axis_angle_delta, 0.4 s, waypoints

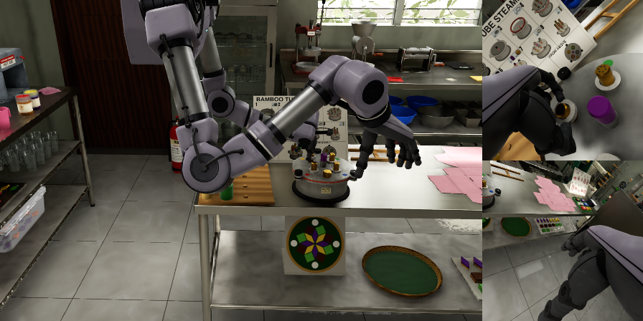R 481 -310 413, 0 0 -100, 82 57 0, 96, tips 15 -12 123, 26 105 124, 5 106 125, -16 106 122, -40 102 103. L 437 372 117, -1 0 -100, -17 -98 0, 20, tips 15 -22 108, 23 -69 109, 5 -45 64, -12 -42 58, -28 -40 52. Base. Camera 209 -1125 806, -2 90 -43, 100 3 0

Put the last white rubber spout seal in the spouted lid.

right thumb: 0.0 0.0 0.0; index: 0.0 0.0 0.0; ring: 0.0 0.0 0.0
left position: 0.0 0.0 -0.7; gripper: 0.5; thumb: 0.1 -0.5 -0.1; index: 0.0 0.5 -0.2; middle: 0.0 0.0 0.0; ring: 0.0 0.1 0.0; little: 0.0 0.0 0.0
base: 0.0 0.0 0.0
